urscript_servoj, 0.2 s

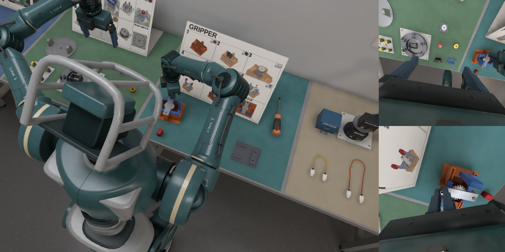R joints 112 1 -124 83 -61 62 122, 463 24 70, 0 0 -100, -82 -58 0, 8. L joints 117 56 -93 94 -72 109 -138, 444 302 281, -1 0 -100, 1 -100 0, 110. Torso joints 330. Base. Camera -153 -279 1040, 46 16 -87, 40 -92 4
servoj([1.9535, 0.0197, -2.1704, 1.4427, -1.0584, 1.0855, 2.1330]) # right
rq_move(237) # right
servoj([2.0425, 0.9710, -1.6153, 1.6477, -1.2638, 1.8981, -2.4095]) # left
rq_move(0) # left
set_torso([0.330])
set_base([0.000, 0.000, 0.0000])

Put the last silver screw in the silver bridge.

servoj([2.0066, -0.0182, -2.2458, 1.4441, -0.9642, 1.0305, 2.5969]) # right
rq_move(255) # right
servoj([2.0447, 0.9685, -1.6144, 1.6439, -1.2624, 1.9009, -2.4101]) # left
set_torso([0.329])
set_base([0.000, 0.000, 0.0001])
